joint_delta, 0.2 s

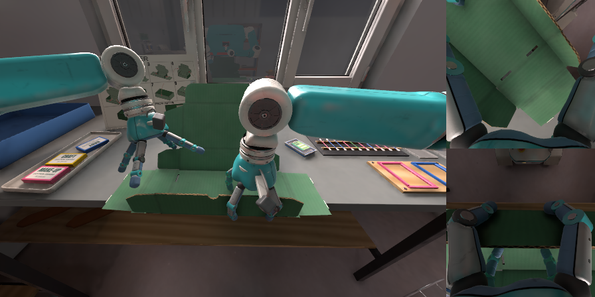R joints 53 23 -68 97 57 -92 34, 370 -59 755, -3 0 -100, 71 70 -2, 94, tips 0 -50 124, 49 0 123, 0 57 123, -49 0 122. L joints 51 34 -51 84 80 -93 51, 432 146 801, -28 -23 -93, -96 2 28, 126, tips 0 102 102, 102 0 102, 0 -103 102, -100 0 104. Torso joints 432. Base. Head 0 35. Camera 163 0 1042, 82 0 -57, 0 -100 0

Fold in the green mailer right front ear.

R497497499480510505486498t500501500m500499501r500500501 L505493494486495499497500t500500500i500500500m500499499r498500498 B500500500
